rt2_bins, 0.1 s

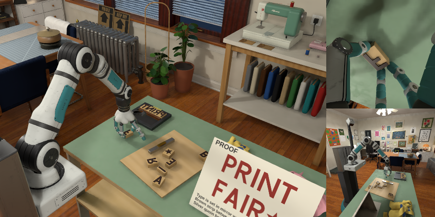R 586 120 26, 0 0 -100, -98 21 0, 40, tips 0 -43 148, 112 -36 129, 11 18 150, -11 17 150, -110 -35 130. Base. Camera -299 -827 1044, 65 52 -56, 63 -78 1

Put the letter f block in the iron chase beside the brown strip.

0 128 128 133 128 128 128 213 128 117 132 128 128 128 131 135 130 126 135 130 128 128 128 128 128 128
